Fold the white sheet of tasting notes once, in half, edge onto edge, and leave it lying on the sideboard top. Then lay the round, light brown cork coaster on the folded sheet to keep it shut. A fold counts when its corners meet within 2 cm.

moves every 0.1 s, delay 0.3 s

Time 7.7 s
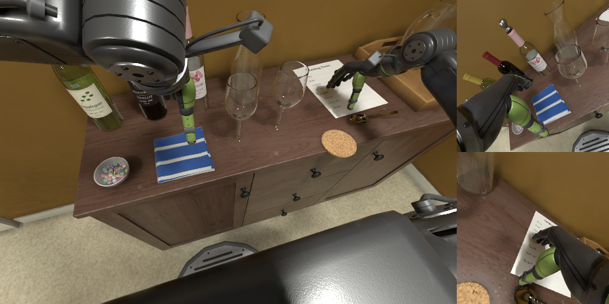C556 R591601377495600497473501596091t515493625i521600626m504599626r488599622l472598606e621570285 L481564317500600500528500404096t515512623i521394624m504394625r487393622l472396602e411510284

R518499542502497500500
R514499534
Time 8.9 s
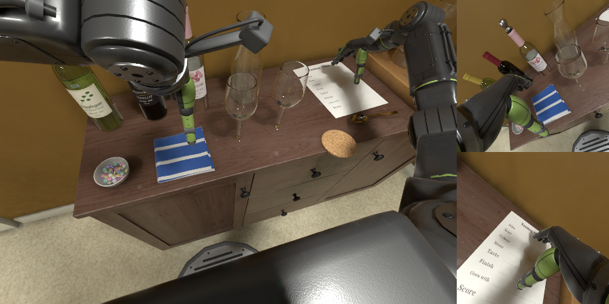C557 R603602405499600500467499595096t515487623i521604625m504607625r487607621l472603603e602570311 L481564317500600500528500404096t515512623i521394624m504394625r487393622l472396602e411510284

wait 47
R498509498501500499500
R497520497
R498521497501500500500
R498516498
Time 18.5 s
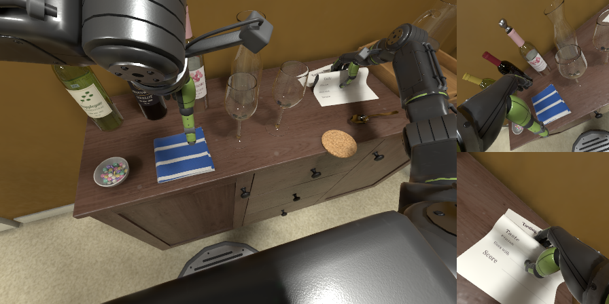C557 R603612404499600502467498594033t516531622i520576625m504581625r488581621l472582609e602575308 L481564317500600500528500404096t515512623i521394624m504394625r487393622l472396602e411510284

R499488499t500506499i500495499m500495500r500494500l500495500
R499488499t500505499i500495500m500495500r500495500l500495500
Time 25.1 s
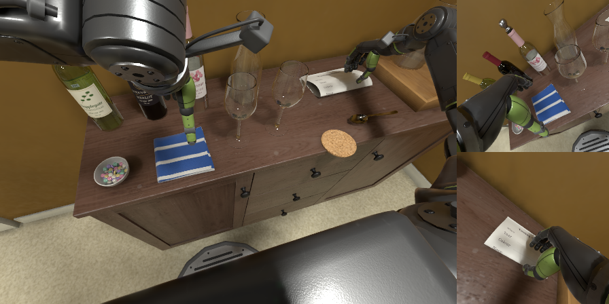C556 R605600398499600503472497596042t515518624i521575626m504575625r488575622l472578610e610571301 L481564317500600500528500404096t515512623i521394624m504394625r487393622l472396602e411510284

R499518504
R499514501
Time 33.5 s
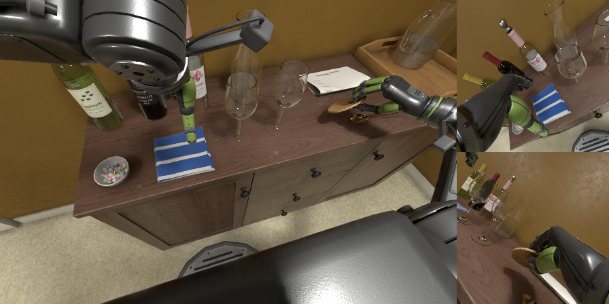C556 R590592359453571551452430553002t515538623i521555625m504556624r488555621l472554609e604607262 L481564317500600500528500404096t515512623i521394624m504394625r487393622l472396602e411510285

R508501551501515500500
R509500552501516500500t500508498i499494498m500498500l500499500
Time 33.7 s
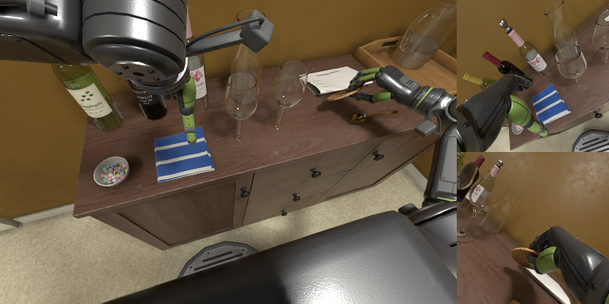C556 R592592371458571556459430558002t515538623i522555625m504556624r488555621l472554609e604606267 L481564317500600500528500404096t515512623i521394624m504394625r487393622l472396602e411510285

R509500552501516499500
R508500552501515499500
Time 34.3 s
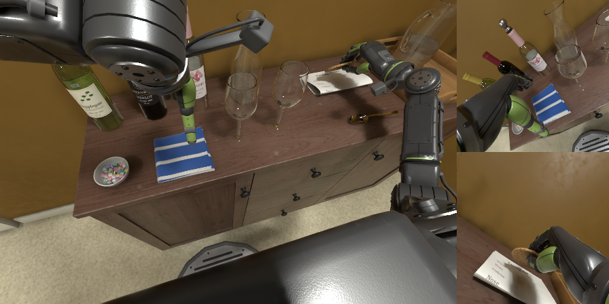C556 R599593405478571567479430568002t515538623i521555625m504555625r488555621l472554609e600600288 L481564317500600500528500404096t515512623i521394624m504394625r487393622l472396602e411510284

hold
hold
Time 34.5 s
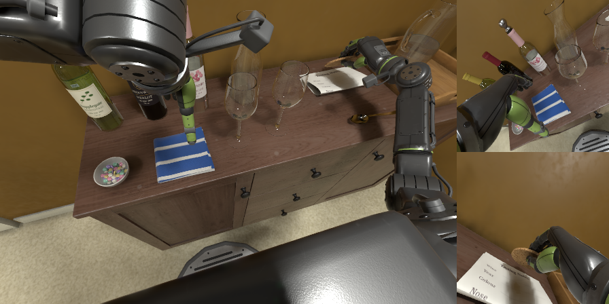C557 R599593407480571568481429568002t515538623i520555625m505555624r488555621l473553609e600600290 L481564317500600500528500404096t515512623i521394624m504394625r487393622l472396602e411510284

hold
R499506499
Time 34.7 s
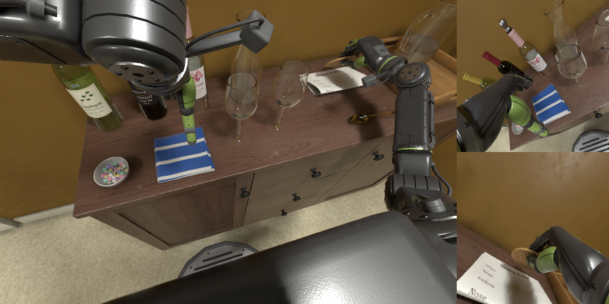C556 R599593408480571568481429568002t515538623i520555625m505555624r488555621l473553609e599600290 L481564317500600500528500404096t515512623i521394624m504394625r487393622l472396602e411510284

R500513499500501499500
R500516498
R500514498t500508498i500494498m500498500l499500500
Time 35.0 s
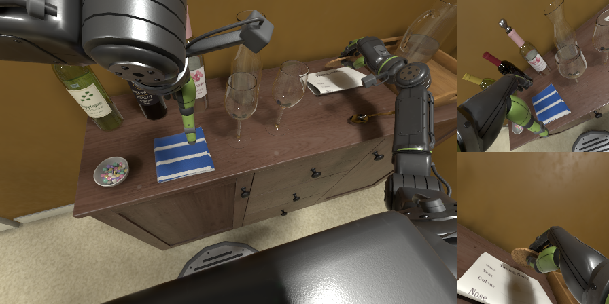C556 R599593408480571568481429568002t515538623i520555625m505555624r488555621l473553609e599600290 L481564317500600500528500404096t515512623i521394624m504394625r487393622l472396602e411510284

R500511498t500503499i500498499m500499500l499500500
R501508496t500499500i500501500m500501500r500501500l500501500
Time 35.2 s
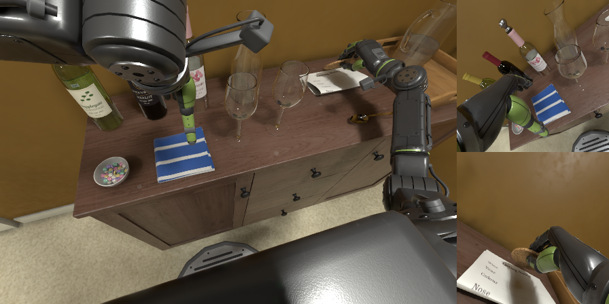C556 R599596408481571568481430568002t515538623i520555625m505555624r488555621l473553609e599601289 L481564317500600500528500404096t515512623i521394624m504394625r487393622l472396602e411510284

R501506495t500497500i500503500m500503500r500503500l501503500
R501505494t500495500i500505500m500505500r500506500l500505500
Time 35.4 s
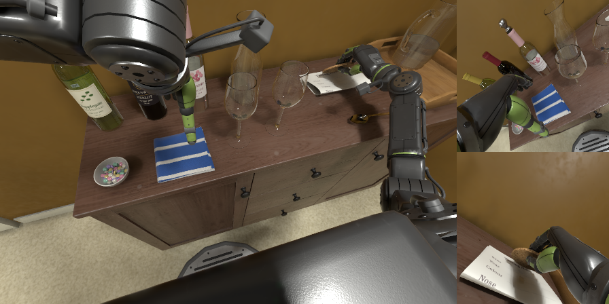C556 R599600407482571568481430568002t515538623i520555626m505555625r488555621l472553609e598602289 L481564317500600500528500404096t515512623i521394624m504394625r487393622l472396602e411510284

R501505494t500488500i500513500m500511500r500510501l500515500
R500505494t500490500i500511500r500510501
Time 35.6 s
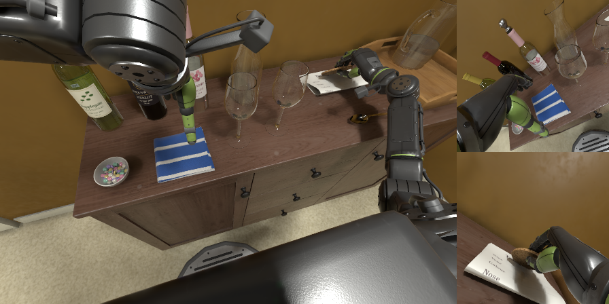C556 R600602407482571568481430568004t515537624i521556626m505556625r488556621l472554609e597603288 L481564317500600500528500404096t515512623i521394624m504394625r487393622l472396602e411510284

R500505495i500507500
R500506495l501504500
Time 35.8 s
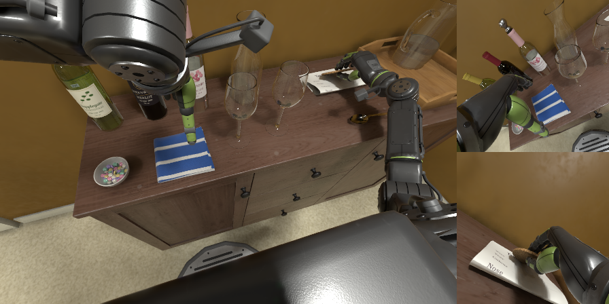C556 R600604406482571568481430568010t515534624i521559625m505559625r488559621l472557609e597604286 L481564317500600500528500404096t515512623i521394624m504394625r487393622l472396602e411510284

R501506494t500499501
R501504493t500499501m499501501r500501500l500502500
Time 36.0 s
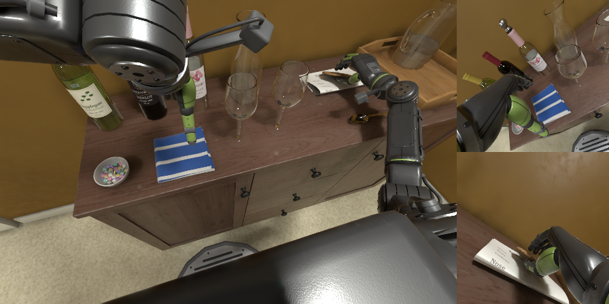C556 R600605405482571568481430568024t515527624i521566626m505565625r488565621l472566609e597604286 L481564317500600500528500404096t515512623i521394624m504394625r487393622l472396602e411510284

R502501490
R502499487t500499500i500501500m500502500r500501500
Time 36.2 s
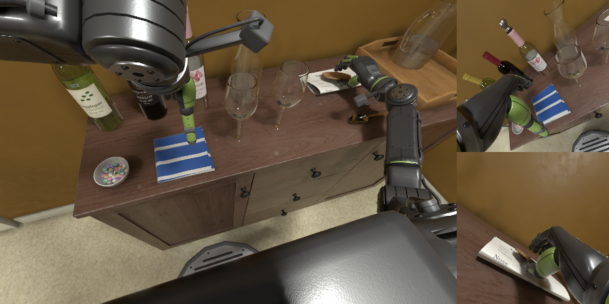C556 R601607404482571568481430568028t515525624i521568625m505567625r488568622l472570609e596606284 L481564317500600500528500404096t515512623i521394624m504394625r487393622l472396602e411510284

R503498486r500501500
R502498487
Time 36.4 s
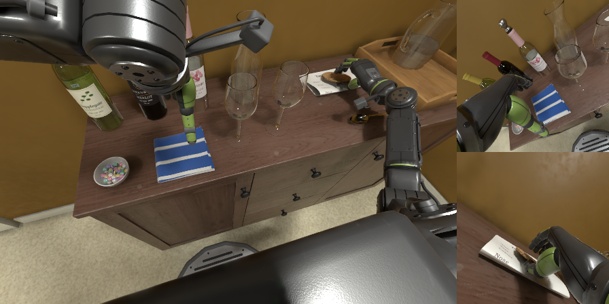C556 R601608402482571568481430568029t515524625i521568625m504568625r488568622l473571609e597606283 L481564317500600500528500404096t515512623i521394624m504394625r487393622l472396602e411510284

R501498492t500501500
hold
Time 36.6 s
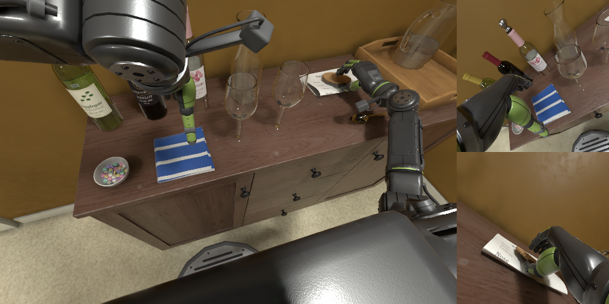C556 R602608399482571568481430568030t515524625i521568625m504568625r488569622l472571609e597607280 L481564317500600500528500404096t515512623i521394624m504394625r487393622l472396602e411510284

hold
hold
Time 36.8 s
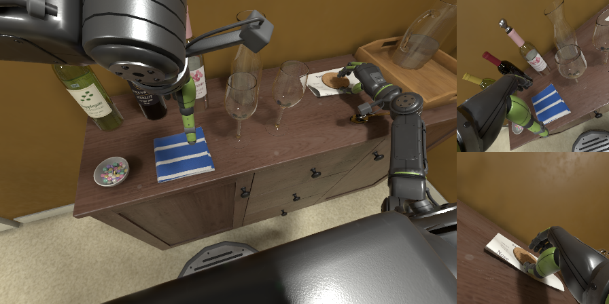C556 R602608397482571568481430568031t515523624i521569626m504569625r488569622l472571609e598608278 L481564317500600500528500404096t515512623i521394624m504394625r487393622l472396602e411510284

hold
R500498499
hold
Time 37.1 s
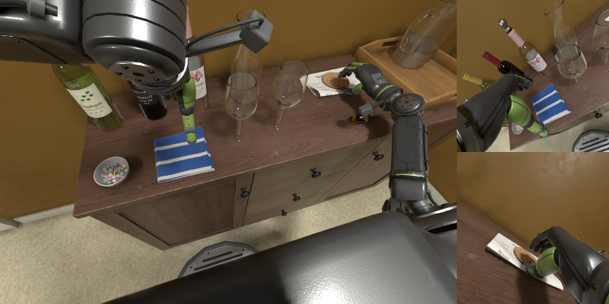C556 R602608397482571568481430568029t515525625i521569626m504569625r488569622l472571609e598607278 L481564317500600500528500404096t515512623i521394624m504394625r487393622l472396602e411510284

R500497499
hold
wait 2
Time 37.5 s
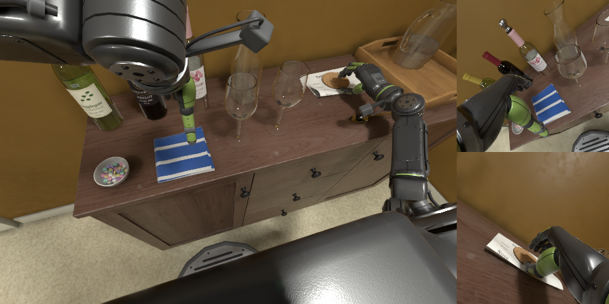C556 R603608397482571568481430568029t515525625i521569626m504569625r488569622l472571609e598607279 L481564317500600500528500404096t515512623i521394624m504394625r487393622l472396602e411510284

R501485492498500500500t500496500i500504500m500504500r500504500l500504500
R503470485495499499500t500494500i500506500m500506500r500506500l500506500
R504460483492499498500t500491500i500509500m500509500r500509500l500509500
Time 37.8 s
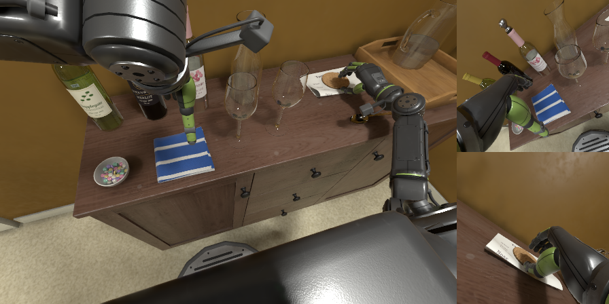C556 R603608397482571568481430568029t515525625i521569626m504569625r488569622l472571609e598607279 L481564317500600500528500404096t515512623i521394624m504394625r487393622l472396602e411510284

R503458484489499497500t500496500i500504500m500504500r500504500l500505500
R503455484485500495500t500489500i500511500m500510500r500511500l500511500
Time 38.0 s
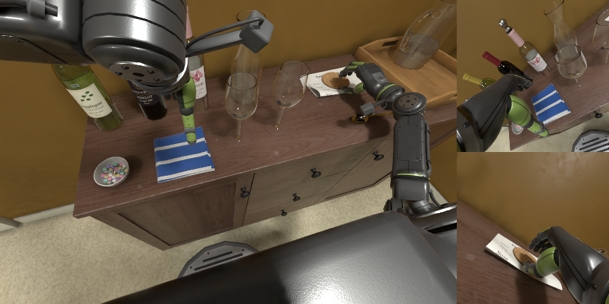C556 R603604395482573566481431570033t515523625i521571626m504571625r488571622l472573609e602605276 L481564317500600500528500404096t515512623i521394624m504394625r487393622l472396602e411510284

R503456485483500495500
R501471491488500497500m500507500
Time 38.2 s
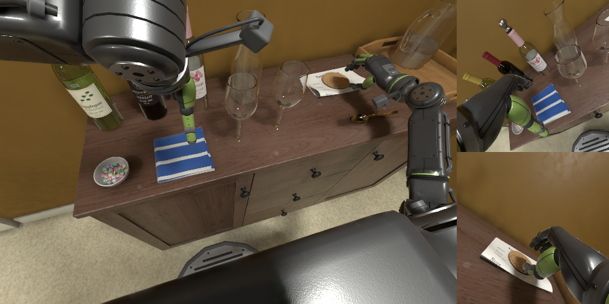C556 R604595391482577561479436574044t515518625i521576626m504577625r488577622l472579609e608599276 L481564317500600500528500404096t515512623i521394624m504394625r487393622l472396602e411510284

R500489496
hold
